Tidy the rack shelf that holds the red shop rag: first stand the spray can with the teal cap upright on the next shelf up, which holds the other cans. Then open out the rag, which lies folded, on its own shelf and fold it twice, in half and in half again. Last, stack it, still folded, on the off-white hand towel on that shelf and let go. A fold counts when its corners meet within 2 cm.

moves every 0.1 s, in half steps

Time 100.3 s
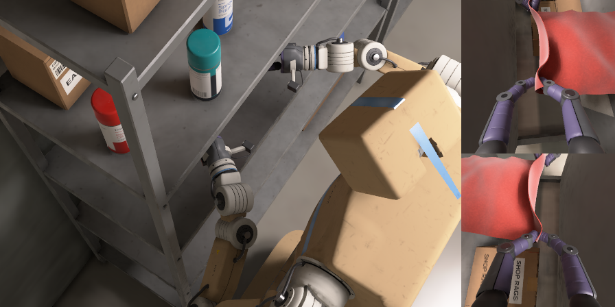C566 R503843460400507500493400500000t500493647i500505646e625856450 L479843426467507594503600494000t500506647i500490648e485853307

hold
hold
hold
hold
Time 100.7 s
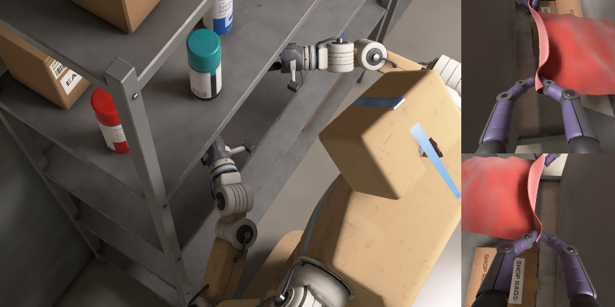C566 R503843460400507500493400500000t500493647i500505646e625856450 L479843426467507594503600494000t500506647i500490648e485853307

hold
hold
hold
hold
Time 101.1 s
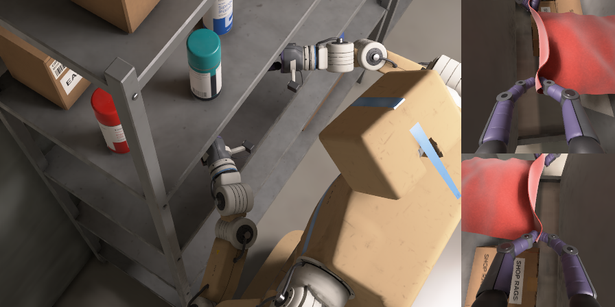C566 R503843460400507500493400500000t500493647i500505646e625856450 L479843426467507594503600494000t500506647i500490648e485853307

hold
hold
hold
hold
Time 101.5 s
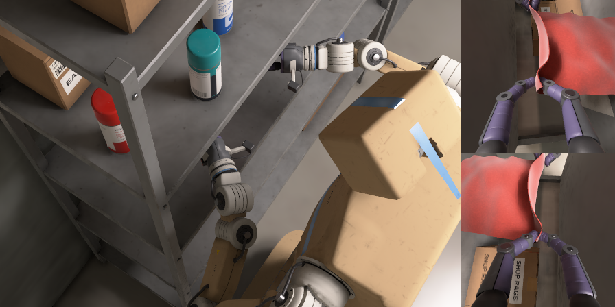C566 R503843460400507500493400500000t500493647i500505646e625856450 L479843426467507594503600494000t500506647i500490648e485853307

hold
hold
R474504516500504500500 L475504515499494501500
R446510534501506499500 L449510534499490501500
